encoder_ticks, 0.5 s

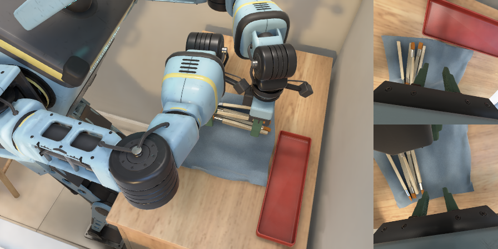R joints 129 17 -91 108 92 -90 92, 441 -13 83, 11 -1 -99, -1 -100 1, 35. L joints 127 5 -91 70 -83 92 65, 557 -16 84, -2 -1 -100, -1 -100 1, 36. Torso joints 360. Base. Camera 538 -565 771, -17 58 -79, 96 27 -1
3519,2236,1014,3280,3096,1025,3096,35,3491,2107,1017,2847,1105,3095,2784,36,360,0,0,2048

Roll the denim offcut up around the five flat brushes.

3512,2077,1023,3107,3114,1015,3084,35,3492,2246,1012,2935,1128,3108,2734,36,362,0,0,2048
